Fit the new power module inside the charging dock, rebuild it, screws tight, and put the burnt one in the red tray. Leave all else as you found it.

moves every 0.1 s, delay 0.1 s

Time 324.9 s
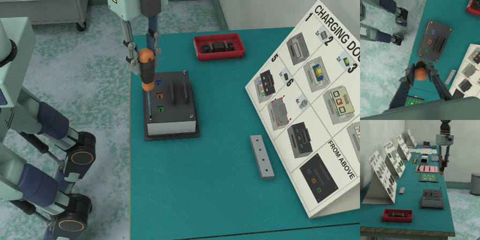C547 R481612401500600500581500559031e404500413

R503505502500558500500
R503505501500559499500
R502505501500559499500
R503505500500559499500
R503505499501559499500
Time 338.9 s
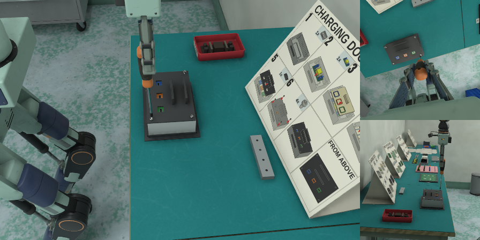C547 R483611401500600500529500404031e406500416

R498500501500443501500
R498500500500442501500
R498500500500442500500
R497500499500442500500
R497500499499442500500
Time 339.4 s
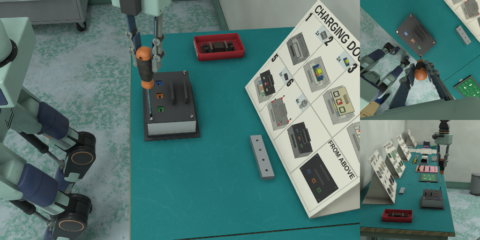C547 R482611401500600500599500483031e405500415

R498500498499442500500
R499501498500446500500
R500505499500467500500
R500509500
R500506501500498500500
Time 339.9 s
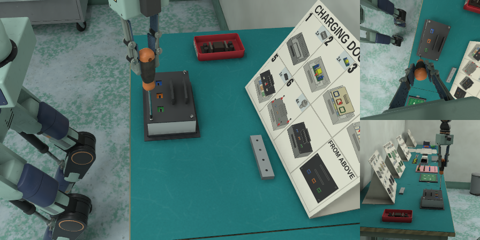C547 R481612401500600500578500562031e405500414

R500505500
hold
R500505500
R500505500500505500500
R501505500500525500500
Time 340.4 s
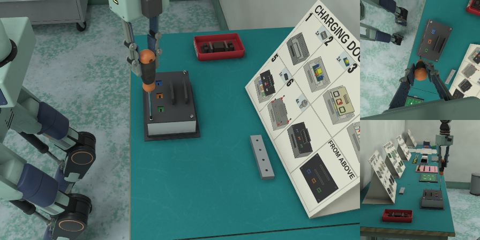C547 R481612401500600500579500561031e405500414

R502505501500547500500
R502505501500558500500
R502505501500560499500
R502505501500560499500
R502505501501559499500
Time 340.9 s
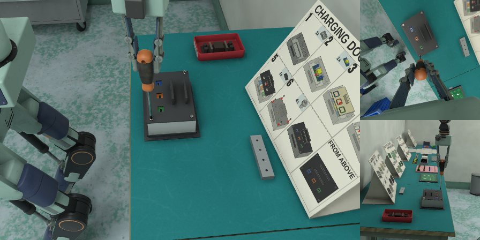C547 R482612401500600499594500466031e406500416

R502505500501559499500
R502505500501559499500
R502505500501552499500
R502505500501545499500
R502505500501542499500
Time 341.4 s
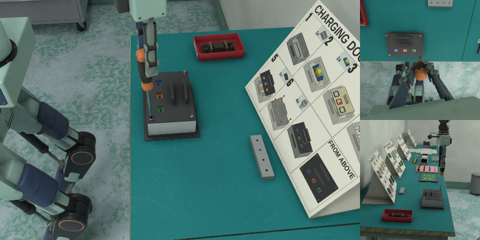C547 R483612401500600499523499403031e407500417

R502505499501542499500
R501505499501542499500
R501505499501541499500
R501505500501531499500
R501505501501522499500
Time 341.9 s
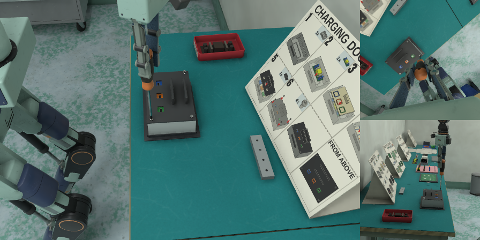C547 R483612400499600499456499410031e408500418

R501505501501517499500
R500505500501516498500
R501500500500499500500
hold
hold
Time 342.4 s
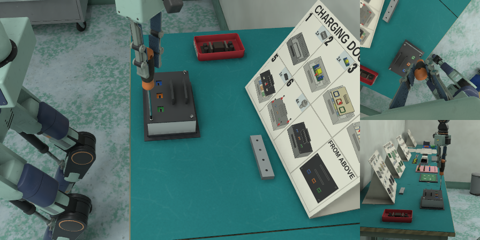C547 R483612400498600499447498415031e409501418

hold
hold
R500495500
R500490501500498500500
R501487503500488500500
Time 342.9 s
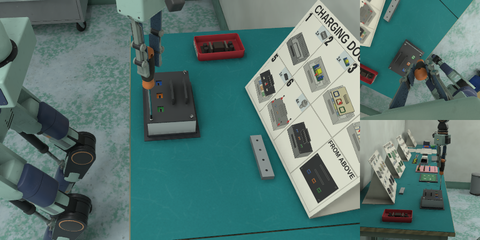C547 R483610400499600499448498415031e407500418

R502487507501476500500
R504485512501462500500
R506483518501451499500
R508488524500447500500
R511495530500446500500
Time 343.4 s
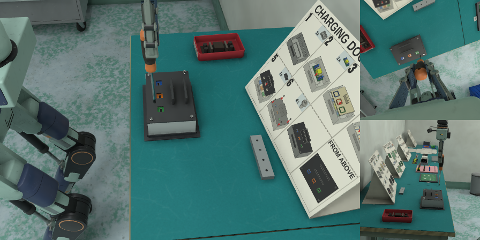C547 R486602408500600500520499402031e405499419

R513499533500445501500
R513500532500445500500
R513500533500444500500
R513500532500445500500
R513500532501445500500
